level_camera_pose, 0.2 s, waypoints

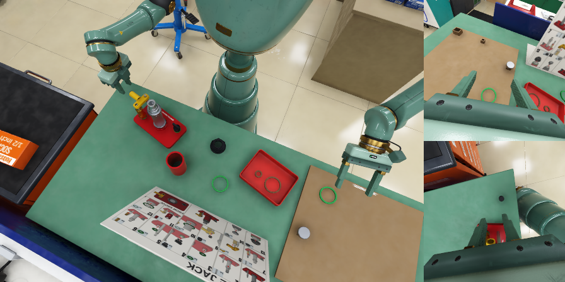R -315 746 512, 0 100 0, 42 0 91, 33. L 417 689 129, -21 62 -76, -96 0 27, 76. Base. Camera 853, 1 93 37, 100 -1 0
R421687378500600500542500591033 L604672282479562424404500527076 B500500500

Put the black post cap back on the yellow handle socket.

R420689381500600500530500595033
